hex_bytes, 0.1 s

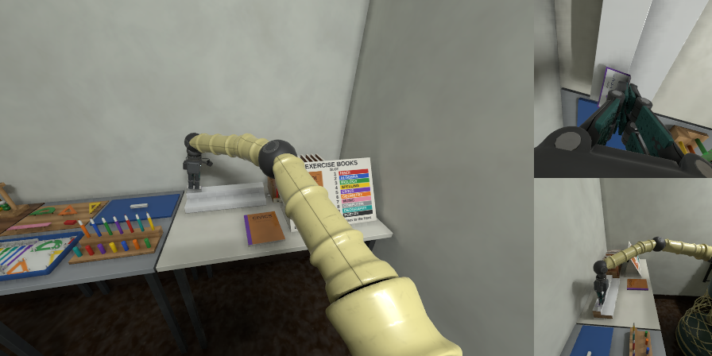R -372 489 835, -19 98 0, 16 3 -99, 0. Base. Head -29 28. Camera 606, 0 47 88, 100 0 0

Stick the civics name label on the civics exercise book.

7F48017D0800800800FFF800800800800800
